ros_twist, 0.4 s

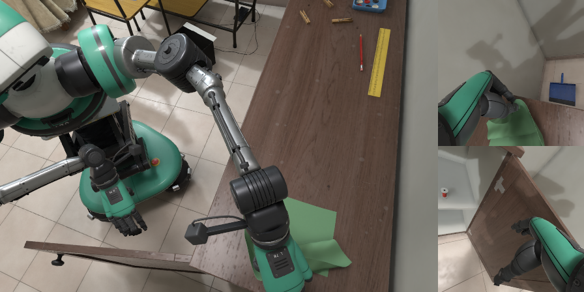R 464 91 701, 0 0 -100, 100 0 0, 96, tips 15 -12 123, 21 106 124, 4 106 125, -13 107 122, -28 104 102. L 785 334 910, 0 0 -100, -100 8 0, 0, tips 14 -38 126, 16 -52 126, 7 -44 66, -10 -42 59, -21 -41 54. Camera 780 285 1454, -46 14 -88, 42 90 -8

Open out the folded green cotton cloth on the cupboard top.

right_twist: {linear: {x: 0.000, y: 0.000, z: 0.000}, angular: {x: 0.00, y: 0.00, z: 0.00}}
right_gripper: {position: 0.096}
right_thumb: {thumb_x: 0.000, thumb_y: 0.000, thumb_z: 0.000}
right_index: {index_x: 0.000, index_y: 0.000, index_z: 0.000}
right_middle: {middle_x: 0.000, middle_y: 0.000, middle_z: 0.000}
right_ring: {ring_x: 0.000, ring_y: 0.000, ring_z: 0.000}
right_little: {little_x: 0.000, little_y: 0.000, little_z: 0.000}
left_twist: {linear: {x: 0.048, y: -0.041, z: -0.131}, angular: {x: 0.00, y: -0.01, z: 0.16}}
left_gripper: {position: 0.000}
left_thumb: {thumb_x: 0.000, thumb_y: 0.000, thumb_z: 0.000}
left_index: {index_x: 0.000, index_y: 0.000, index_z: 0.000}
left_middle: {middle_x: 0.000, middle_y: 0.000, middle_z: 0.000}
left_ring: {ring_x: 0.000, ring_y: 0.000, ring_z: 0.000}
left_little: {little_x: 0.000, little_y: 0.000, little_z: 0.000}
